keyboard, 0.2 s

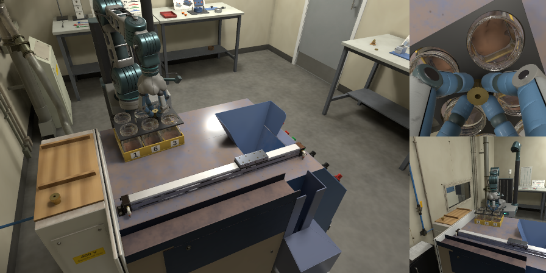R -188 561 874, 0 100 0, -70 0 -72, 20, tips 0 -20 156, 20 0 156, 0 19 156, -19 0 156. Base. Camera 696, 1 62 79, 100 -1 0

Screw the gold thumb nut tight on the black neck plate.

> e25 x14 index -1 0 0
